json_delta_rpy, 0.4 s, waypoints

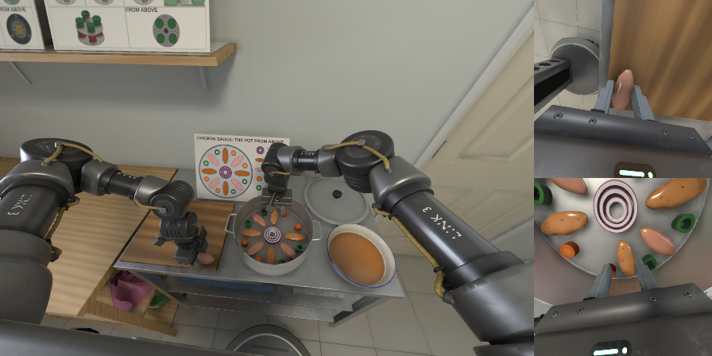R 565 17 59, 1 0 -100, -2 100 0, 41. L 362 268 38, -1 0 -100, 100 -5 -1, 32. Base. Camera 132 9 670, 71 7 -70, 10 -99 0

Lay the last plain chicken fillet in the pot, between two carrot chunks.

{"right": {"position": {"x": 30.9, "y": -55.8, "z": 80.0}, "rotation": {"roll": 0.2, "pitch": -2.9, "yaw": 0.0}, "grip": 0.55}, "left": {"position": {"x": 18.0, "y": -32.9, "z": 68.8}, "rotation": {"roll": 0.2, "pitch": -0.2, "yaw": 7.0}, "grip": 0.22}}
